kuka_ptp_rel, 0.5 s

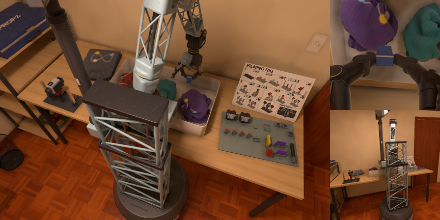R joints 42 8 27 140 -5 33 -106, 431 -109 285, -1 2 -100, -7 100 2, 24, tips 0 -25 176, 30 95 176, 0 22 178, -30 94 176. Torso joints 581. Base. Camera -507 -310 1181, 57 22 -79, 36 -93 0

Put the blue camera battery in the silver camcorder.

PTP_REL {A1 -18.68, A2 0.23, A3 6.56, A4 0.03, A5 -2.39, A6 -0.33, A7 28.46}
GRIP(9.2)
